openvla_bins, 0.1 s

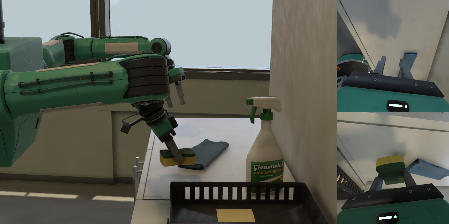R 23 124 1626, 45 84 31, -23 -22 95, 52. L 29 -31 2027, 28 96 3, 87 -24 -44, 40. Camera 574, -1 -97 -23

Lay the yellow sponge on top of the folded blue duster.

134 123 139 129 114 124 118 128 128 128 128 128 128 92
